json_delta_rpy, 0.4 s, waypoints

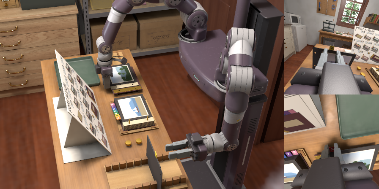R 470 -222 891, -1 0 -100, -6 -100 0, 18. L 393 389 1018, 100 -6 -1, -6 -100 1, 28. Base. Camera 842 1343 2129, -26 -73 -63, -95 32 2

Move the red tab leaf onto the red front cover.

{"right": {"position": {"x": -0.1, "y": 0.2, "z": 0.2}, "rotation": {"roll": 0.2, "pitch": -0.2, "yaw": 0.0}, "grip": 0.36}, "left": {"position": {"x": 0.0, "y": 0.1, "z": 0.0}, "rotation": {"roll": -0.1, "pitch": 0.0, "yaw": 0.0}}, "base": {"forward": 0.2, "left": 0.1, "turn_left": 0.0}}
